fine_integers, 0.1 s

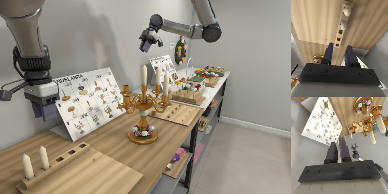R 222 -255 390, 28 49 -82, -86 50 0, 15. L 403 332 229, 0 0 -100, 95 -32 0, 34. Base. Camera 0 749 473, 19 -92 -34, -98 -21 2
22210,-25507,38963,-12896,22428,4068,1465,40328,33246,22869,-25526,-18236,28,3424,0,0,0

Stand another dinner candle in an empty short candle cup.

22217,-25502,38978,-12896,22424,4072,1465,41764,34945,19478,-25524,-18243,-30,3424,1,1,-6
